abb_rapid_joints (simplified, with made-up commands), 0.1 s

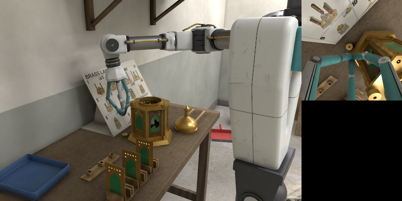R joints 86 35 -88 89 89 -96 -151, 615 -186 111, -14 -5 -99, -89 -43 15, 0, tips 0 -5 199, 4 2 200, -4 2 200. Torso joints 360. Base. Camera -82 499 511, 59 -74 -33, -79 -62 -1
MoveAbsJ [86.0,35.1,-87.6,89.2,89.4,-96.1,-151.4], v10, fine, tool0;
g_MoveTo 0.0;
Set_thumb [0.0,-5.2,199.1];
Set_index [4.0,2.3,200.0];
Set_middle [-4.3,2.2,200.2];
Set_torso [360.3];
Set_base [0.0,0.0,0.0];

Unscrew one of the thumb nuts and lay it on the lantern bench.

MoveAbsJ [82.7,35.6,-88.6,89.9,86.6,-93.0,-151.0], v300, fine, tool0;
g_MoveTo 10.5;
Set_thumb [0.0,6.0,194.2];
Set_index [-12.8,-6.9,192.7];
Set_middle [12.7,-7.0,192.7];
